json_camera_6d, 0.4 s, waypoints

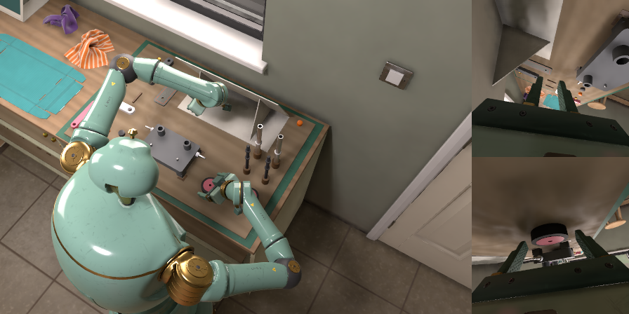R -92 103 1556, -54 -7 84, -66 65 -37, 94. L -153 -200 1548, -40 0 92, -51 83 -22, 30. Base. Camera 2248, 0 -48 -88
{"right": {"position": [-0.092, 0.103, 1.556], "rotation": [0.525, 0.754, 0.395, -0.661, 0.654, -0.368], "gripper": 0.094}, "left": {"position": [-0.153, -0.200, 1.548], "rotation": [0.762, 0.557, 0.329, -0.513, 0.830, -0.219], "gripper": 0.030}, "base": [0.000, 0.000, 0.000]}

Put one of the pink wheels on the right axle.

{"right": {"position": [-0.093, 0.105, 1.560], "rotation": [0.525, 0.754, 0.394, -0.662, 0.653, -0.367], "gripper": 0.094}, "left": {"position": [-0.153, -0.200, 1.548], "rotation": [0.762, 0.557, 0.330, -0.513, 0.830, -0.219], "gripper": 0.030}, "base": [0.000, 0.000, 0.000]}
